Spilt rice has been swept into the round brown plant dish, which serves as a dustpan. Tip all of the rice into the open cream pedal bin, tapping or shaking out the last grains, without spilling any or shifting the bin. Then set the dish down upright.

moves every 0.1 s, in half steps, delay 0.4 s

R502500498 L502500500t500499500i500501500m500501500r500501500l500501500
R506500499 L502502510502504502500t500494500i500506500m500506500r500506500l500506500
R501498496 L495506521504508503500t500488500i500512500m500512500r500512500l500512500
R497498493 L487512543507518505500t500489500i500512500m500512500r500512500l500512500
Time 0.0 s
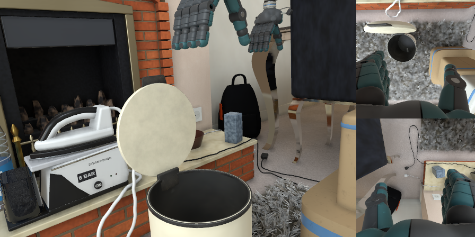C513 R613495582500600500420500440157t500404681i543593684m514593684r486593684l457593684e667418519 L523491410500600500580500560156t500597680i543407683m514407683r486407683l457407683e561424336

R497498493 L481518570511528508500t500490500i500511500m500511500r500511500l500511500
L481520598512538512500t500490499i500511500m500511500r500511500l500511500
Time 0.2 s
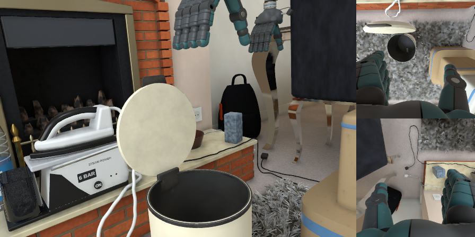C513 R614495583500600500420500440157t500404681i543593684m514593684r486593684l457593684e667418519 L523491411500600500580500559156t500596680i543407684m514407684r486407684l457407684e561424336

L482520621512542514500t500490500i500511500m500511500r500511500l500511500
L486520633512544516500t500490500i500511500m500511500r500511500l500511500
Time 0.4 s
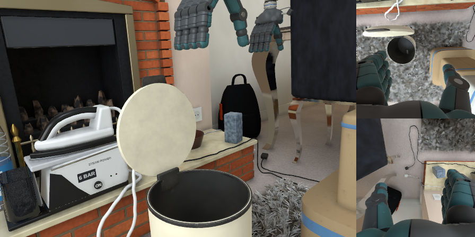C513 R614495582500600500420500440157t500404681i543593684m514593684r486593684l457593684e667418519 L522491414499600502583500556148t500589681i543415684m514415684r486415684l457415684e562426338

L489518636511544518500t500490500i500511500m500511500r500511500l500511500
L492516634509544520500t500490500i500511500m500511500r500511500l500511500
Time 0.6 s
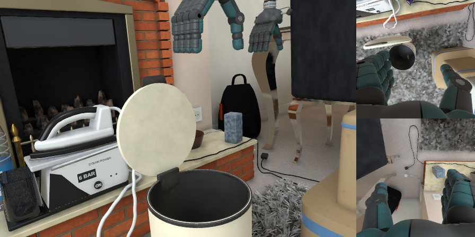C513 R613495582500600500420500440157t500404681i543593684m514593684r486593684l457593684e667418519 L520493423496600506589500546135t500583681i543422684m514422684r486422684l457422684e563431344

R503500496 L490514632507544519500t500490500i500511500m500511500r500511500l500511500
L492514630507544519500t500490500i500511500m500511500r500511500l500511500
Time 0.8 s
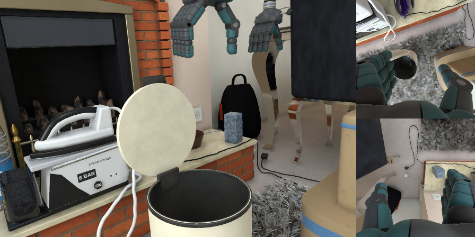C513 R613495582500600500420500440157t500404681i543593684m514593684r486593684l457593684e667418519 L518495436493599512595503531123t500577681i543429684m514429684r486429684l457429684e565438354

L494512631507544521500t500490500i500511500m500511500r500511500l500511500
L497512629505544523500t500490500i500511500m500511500r500511500l500511500
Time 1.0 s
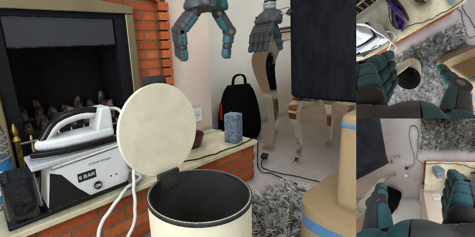C513 R613495582500600500420500440157t500404681i543593684m514593684r486593684l457593684e667418519 L516497451490598517599508514111t500572681i543435684m514435684r486435684l457435684e567443367

L497512629505546523500t500490500i500512500m500512500r500512500l500512500
L501512630504546525500t500490500i500512500m500512500r500512500l500512500
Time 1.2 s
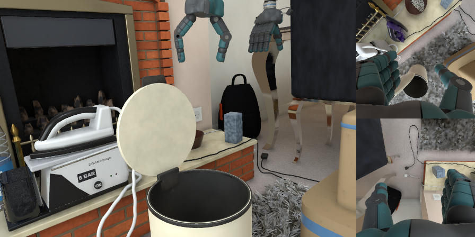C513 R614495582500600500420500440157t500404681i543593684m514593684r486593684l457593684e667418519 L515499465487597521599514498099t500567681i543442684m514442684r486442684l457442684e570446380

L507512628504544527500t500489500i500505500m500505500r500505500l500505500
L513510627504544527500t500489499i500506499m500506499r500506499l500506499
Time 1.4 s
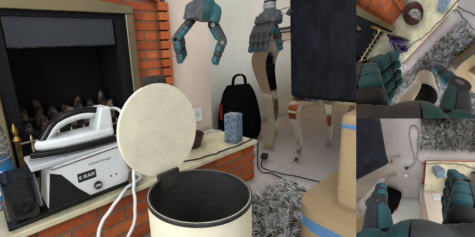C513 R614495582500600500420500440157t500404681i543593684m514593684r486593684l457593684e667418519 L515500480484595525596521482088t500562681i543449684m514449684r486449684l457449684e571447391

L514508623504544527500t500489499
L515502614502540527500t500500499i500501500m500501500r500501500l500501500
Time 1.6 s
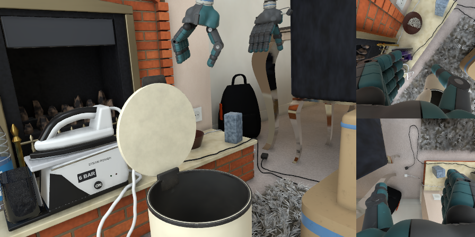C513 R614495582500600500420500440157t500404681i543593684m514593684r486593684l457593684e667418519 L514502494481594529590529466075t500557681i543456684m514456684r486456684l457456684e573446403

L516498597502536525500t500493499i500505500m500505500r500505500l500505500
L513494573503528519500t500497500i500501500m500501500r500501500l500501500
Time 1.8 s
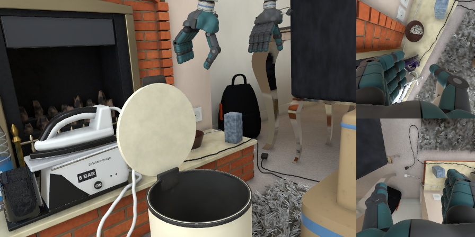C513 R613495582500600500420500440157t500404681i543593684m514593684r486593684l457593684e667418519 L515503508477592533580537452066t500552681i543460684m514460684r486460684l457460684e574443413

R503498494 L510496544502520512500t500495500i500501500m500501500r500501500l500501500
L507498521503510507500t500495500
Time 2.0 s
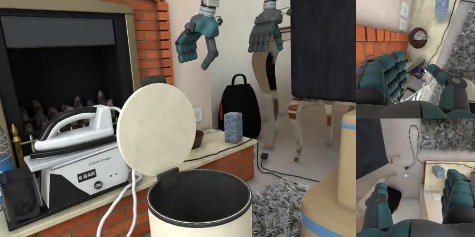C513 R614495582500600500420500440157t500404681i543593684m514593684r486593684l457593684e667419519 L516504521475589537567544440058t500546680i543462683m514462683r486462683l457462683e575440423

L503500505t500491498i500504499m500504499r500504499l500504499
Lt500483496i500508498m500508498r500508498l500508498
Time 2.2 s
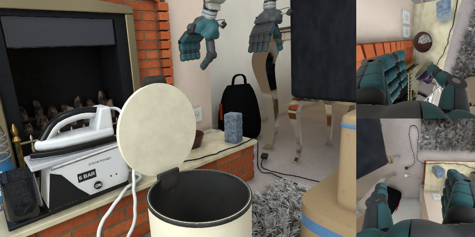C513 R613495582500600500420500440157t500404681i543593684m514593684r486593684l457593684e667419518 L518504530473588539558548434058t500546680i543463683m514463683r486463683l457463683e576435431

Lt500498500i500501500m500501500r500501500l500501500
Lt500503502i500496501m500496501r500496501l500496501
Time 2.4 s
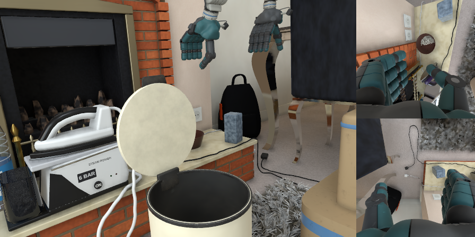C513 R614495582500600500420500440157t500404681i543593684m514593684r486593684l457593684e667419518 L519503536472586542549551429053t500543680i543464683m514464683r486464683l457464683e576433435

Li500495501m500495501r500495501l500495501
Lt500504501
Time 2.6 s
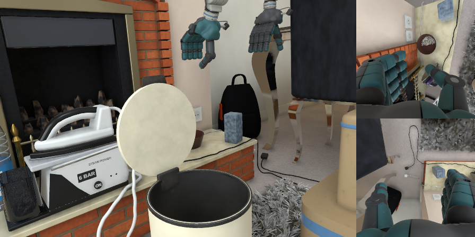C513 R614495582500600500420500440157t500404681i543593684m514593684r486593684l457593684e667419518 L519503537471586543548551429047t500539679i543466683m514466683r486466683l457466683e577433435

L501500494
L501500492
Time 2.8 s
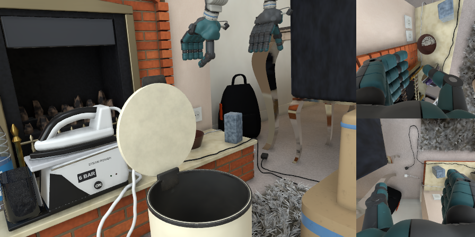C513 R614495582500600500420500440157t500404681i543593684m514593684r486593684l457593684e667419518 L519503537471586543548552429040t500534679i543468683m514468683r486468683l457468683e577433435

L501502494500502502500t500501500
hold
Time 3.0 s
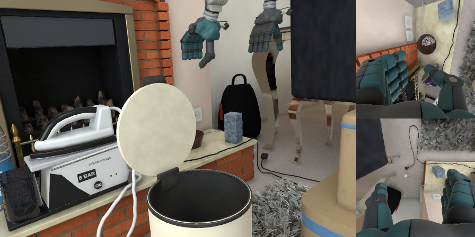C513 R614495582500600500420500440157t500404681i543593684m514593684r486593684l457593684e667419518 L519503537471586543549552429047t500538680i543465683m514465683r486465683l457465683e577433435

L500500498500500500500
hold
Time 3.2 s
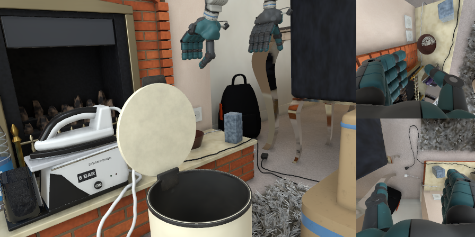C513 R614495582500600500420500440157t500404681i543593684m514593684r486593684l457593684e667419518 L519503536471586543549552430049t500539680i543464683m514464683r486464683l457464683e577433435

R503504494 L501502494
R503512494e491496509 L501510494e495502509
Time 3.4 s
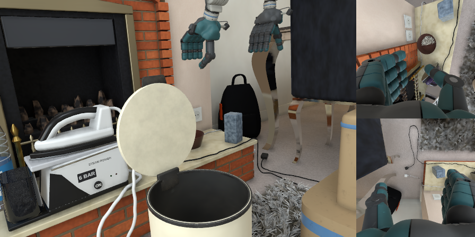C513 R614495582500600500420500440157t500404681i543593684m514593684r486593684l457593684e667419518 L519503536471586543548552429049t500539680i543464683m514464683r486464683l457464683e577434434

R503520494e491508509 L501520494e495514509
R503528494e491518509 L501530496e492524511
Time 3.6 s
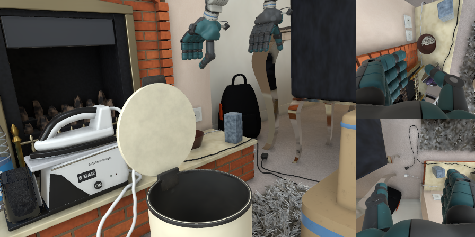C513 R614495582500600500420500440157t500404681i543593684m514593684r486593684l457593684e667419518 L519503536471586543548552429049t500539680i543464683m514464683r486464683l457464683e577433434

R501534496e491524509 L500534498e492528511
R501542496e491530509 L502542498e492534511
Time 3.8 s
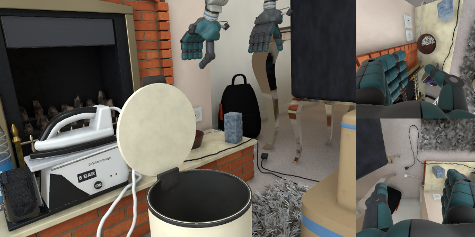C513 R614496582500600500420500440157t500404681i543593684m514593684r486593684l457593684e667419518 L519504536471586543548552429049t500539680i543464683m514464683r486464683l457464683e577433434

R501548496e491532509 L501550496e492536511
R503552496e490532511 L501554496e492536513
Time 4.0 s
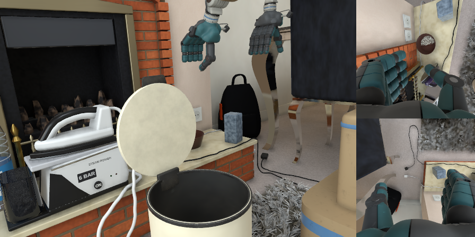C513 R614499582500600500420500440157t500404681i543593684m514593684r486593684l457593684e667421518 L519506535471586543548552429049t500539680i543464683m514464683r486464683l457464683e577436434

R503548494e491532509 L501550496e492534513
R503542494e491532509 L503544496e492534511
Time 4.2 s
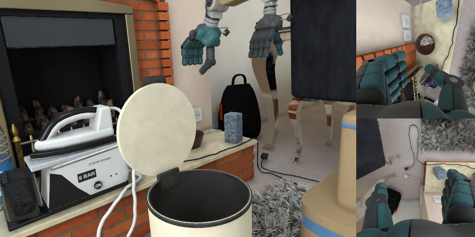C513 R614503582500600500420500440157t500404681i543593684m514593684r486593684l457593684e667426518 L519511536471586543548552429049t500539680i543464683m514464683r486464683l457464683e577440434

R501536496e493532509 L503536496e492534511
R501538496500500500500e490532511 L501538496e492534511
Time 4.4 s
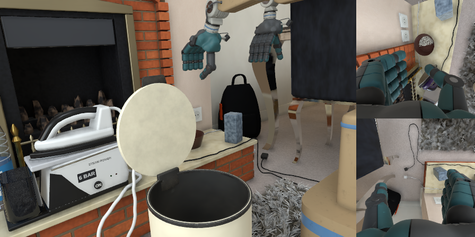C513 R614509582500600500420500440157t500404681i543593684m514593684r486593684l457593684e667431519 L519516535471586543548552429049t500539680i543464683m514464683r486464683l457464683e577445434

R501538496e492532511 L500538498e492536511
R501540496e492534511 L500542498e492536511
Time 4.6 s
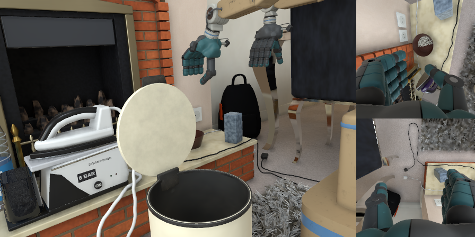C513 R614514582500600500420500440157t500404681i543593684m514593684r486593684l457593684e668436519 L519522535471586543548552429049t500539680i543464683m514464683r486464683l457464683e577450434

R503540496e493536509 L500542498e492536511
R503540496e493536509 L500540498500500500500e492536511
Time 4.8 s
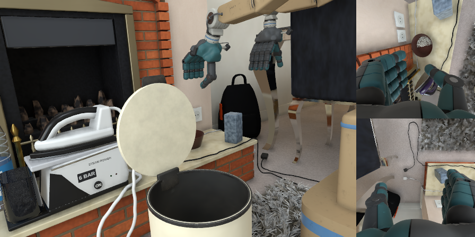C513 R614518582500600500420500440157t500404681i543593684m514593684r486593684l457593684e668441519 L519526535471586543548552429049t500539680i543464683m514464683r486464683l457464683e577455434

R501538496e493536509 L500538498e493538509
R501540496e492536511 L501542496e493538509
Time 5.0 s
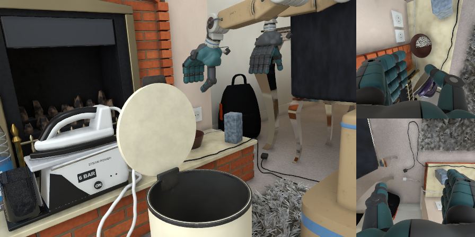C513 R614522582500600500420500440157t500404681i543593684m514593684r486593684l457593684e668446519 L519530535471586543548552429049t500539680i543464683m514464683r486464683l457464683e577460434

R503542496e492536511 L501544496e493538509
R502542498e492536511 L501542496e493538509
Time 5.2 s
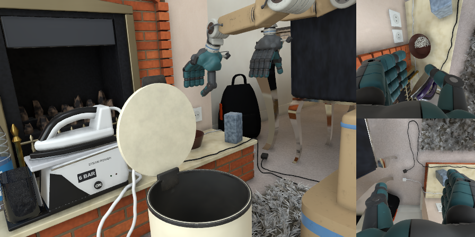C513 R614526582500600499420500440157t500404681i543593684m514593684r486593684l457593684e668452519 L519534535471586543548551429049t500539680i543464683m514464683r486464683l457464683e577465434

R501540496e492536511 L500540498e493538509
R501534496e495538509 L500536498e493540509
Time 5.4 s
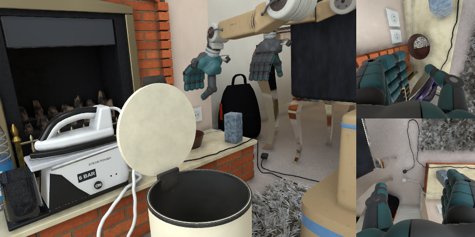C513 R614531582500600499420500440157t500404681i543593684m514593684r486593684l457593684e669457519 L519539535471586543548551429049t500539680i543464683m514464683r486464683l457464683e577470434

R501538496e495540509 L500538498e493540509
R500542498e492538511 L500542498e493540509
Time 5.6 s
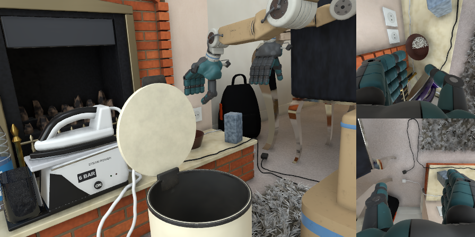C513 R614536582500600499420500440157t500404681i543593684m514593684r486593684l457593684e669462519 L519544535471586543548551429049t500539680i543464683m514464683r486464683l457464683e577475433

R501542496e492540511 L500542498e493542509
R500540498e494542511 L500540498e493542509
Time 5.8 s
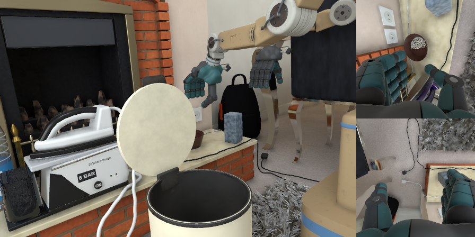C513 R614540582500600499420500440157t500404681i543593684m514593684r486593684l457593684e669468519 L519548535471586542548551429049t500539680i543464683m514464683r486464683l457464683e577480433

R501542496e495542509 L503542496e493542509
R501540496e494540511 L502540498e493542509
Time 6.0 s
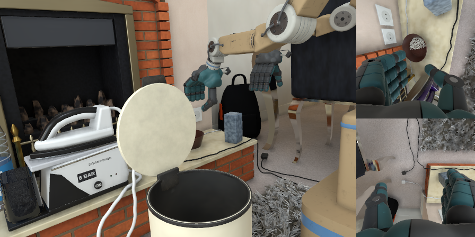C513 R614544581500600499420500440157t500404681i543593684m514593684r486593684l457593684e669473519 L519552535471586542548551429049t500539680i543464683m514464683r486464683l457464683e577485433

R500538498e494540511 L500540498e493542509
R502538498e494540511 L500540500e491542509
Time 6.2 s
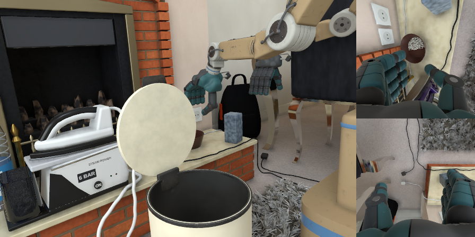C513 R614549582500600499420500440157t500404681i543593684m514593684r486593684l457593684e670479520 L519556535471586543548551429049t500539680i543464683m514464683r486464683l457464683e577490433

R500540498e494542511 L500542498e493542509
R500540498e494542511 L500540498e493542509
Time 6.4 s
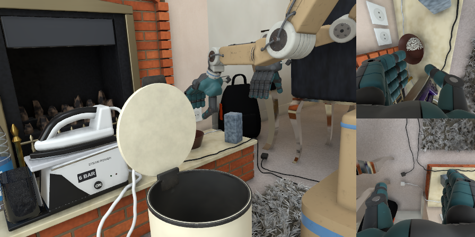C513 R614552581500600499420500440157t500404681i543593684m514593684r486593684l457593684e670484520 L519560535471586542548551429049t500539680i543464683m514464683r486464683l457464683e577496433

R500540498e494542511 L500540498e493542507
R500538498e494542511 L500538500e493542509
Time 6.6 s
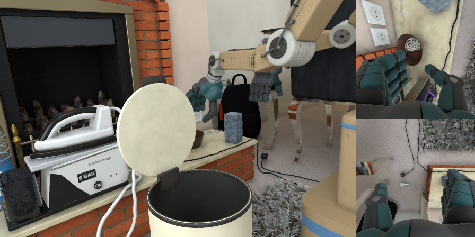C513 R614557581500600499420500440157t500404681i543593684m514593684r486593684l457593684e670490520 L519565535471586543548551429049t500539680i543464683m514464683r486464683l457464683e577501433

R500538498e494542511 L500538500e493544509
R500534500e496544512 L500536500e493544507
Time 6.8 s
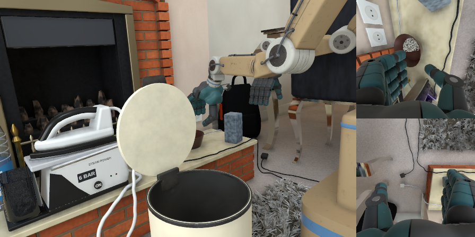C513 R614562581500600499420500440157t500404681i543593684m514593684r486593684l457593684e671495520 L519569535471586542548551429049t500539680i543464683m514464683r486464683l457464683e576506433

R500530500e496544514 L500532498e493546507
R500522498e496538512 L500524500e491540507
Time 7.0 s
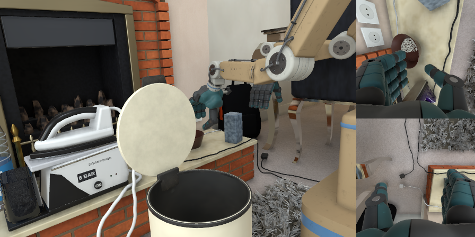C513 R614566581500600499420500440157t500404681i543593684m514593684r486593684l457593684e671501521 L519574535471586543548551429049t500539680i543464683m514464683r486464683l457464683e576511433

R498514498e495522509 L498514500e493524507
R498506500e493506509 L498504502502500500500e493508507
